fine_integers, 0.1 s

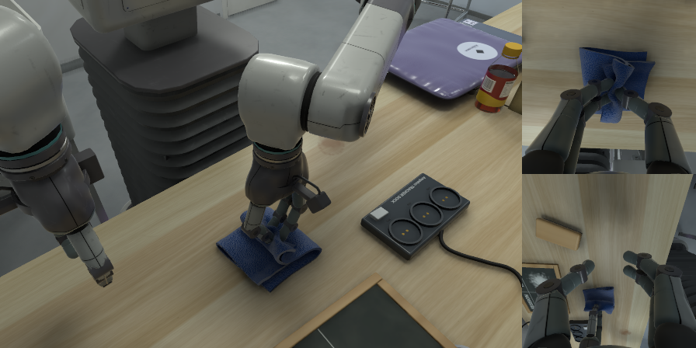R 478 -366 141, 0 0 -100, -100 -3 0, 41, tips 0 -29 145, 12 28 147, -12 28 147. L 529 -130 49, -1 0 -100, 1 -100 0, 0, tips 0 16 144, 12 -1 145, -12 0 146. Camera 808 -378 517, -57 45 -69, 63 77 -2
47840,-36605,14067,-22486,21876,-5,4052,0,-2944,14544,1151,2794,14685,-1152,2843,14669,52898,-13001,4914,-31378,-91,87,0,0,1570,14446,1151,-74,14519,-1152,-44,14592

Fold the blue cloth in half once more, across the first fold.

47849,-36597,14070,-22486,21877,-6,4040,0,-2922,14541,1151,2771,14682,-1152,2886,14636,52867,-13270,3637,-31406,-101,31,0,0,-270,13583,1151,1149,13858,-1151,1402,13842
